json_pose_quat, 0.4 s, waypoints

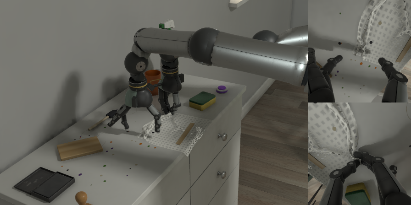R 695 12 20, 1 1 -100, 91 -42 0, 0, tips 0 -7 145, 23 -5 144, 0 10 148, -23 85 142. L 703 204 45, 1 0 -100, -96 -28 -1, 91, tips 0 58 146, 23 -102 129, 0 -51 147, -23 -102 130. Camera -35 1238 776, 49 -75 -45, -85 -52 -5
{"right": {"position": [0.695, 0.012, 0.020], "rotation": [0.001, -0.843, -0.538, -0.006], "gripper": 0.000, "thumb": [0.000, -0.007, 0.145], "index": [0.023, -0.005, 0.144], "middle": [0.000, 0.010, 0.148], "ring": [-0.023, 0.085, 0.142]}, "left": {"position": [0.703, 0.204, 0.045], "rotation": [0.002, -0.800, 0.600, -0.004], "gripper": 0.091, "thumb": [0.000, 0.058, 0.146], "index": [0.023, -0.102, 0.129], "middle": [0.000, -0.051, 0.147], "ring": [-0.023, -0.102, 0.130]}}

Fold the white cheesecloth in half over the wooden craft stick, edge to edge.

{"right": {"thumb": [0.000, 0.001, 0.142], "middle": [0.000, -0.001, 0.144], "ring": [-0.023, 0.088, 0.140]}, "left": {"position": [0.702, 0.204, 0.042], "rotation": [0.001, -0.776, 0.630, -0.004], "gripper": 0.062, "thumb": [0.000, 0.045, 0.145], "middle": [0.000, -0.032, 0.147]}}
